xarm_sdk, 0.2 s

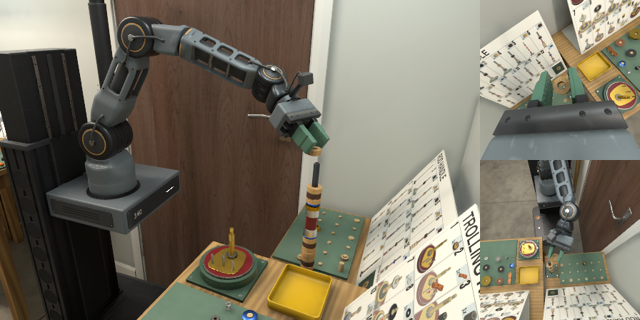R 665 -41 338, 70 -44 -56, -53 -85 0, 30. Base. Camera 761 -742 567, -33 87 -37, 93 36 1
arm.set_servo_cartesian([665.2, -41.1, 338.1, -179.7, -56.0, -32.4])
arm.set_gripper_position(270)
base.move(0.0, 0.0, 0.0)

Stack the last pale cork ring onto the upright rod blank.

arm.set_servo_cartesian([675.9, -66.7, 337.2, -179.7, -56.2, -33.3])
arm.set_gripper_position(9)
